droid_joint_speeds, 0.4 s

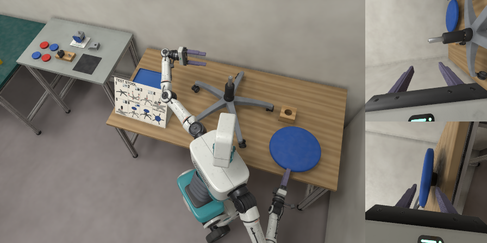R joints -18 59 -27 119 52 19 77, 442 -173 59, 80 60 0, 0 0 -100, 64. L joints 107 100 -76 44 -20 103 19, 326 633 416, 73 -68 0, 0 0 -100, 84. Torso joints 232. Base. Camera -278 -463 1806, 17 47 -87, 88 -47 -9

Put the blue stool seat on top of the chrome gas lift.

[0.38, -0.32, -0.13, -0.14, -0.02, -0.32, -0.05, 0.50, 0.00, 0.00, 0.00, 0.00, 0.00, 0.00, 0.00, 0.34, 0.000, 0.000, 0.000, 0.000]
